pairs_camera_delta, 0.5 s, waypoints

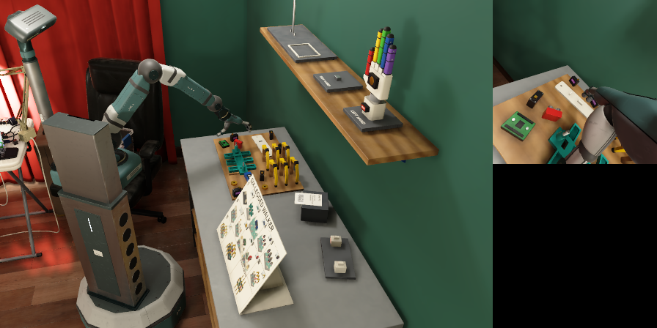R -65 -150 2180, -7 79 61, 92 -19 35, 96, tips 15 -36 106, 21 130 107, 4 131 109. Base. Camera 1258, 0 -81 -58

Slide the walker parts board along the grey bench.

position x=+164 y=+2 z=+87 rotation rx=+2.6 ry=+4.2 rz=+6.6 thumb thumb_x=+0 thumb_y=+0 thumb_z=+0 index index_x=+0 index_y=+0 index_z=+1 middle middle_x=+0 middle_y=-1 middle_z=+0
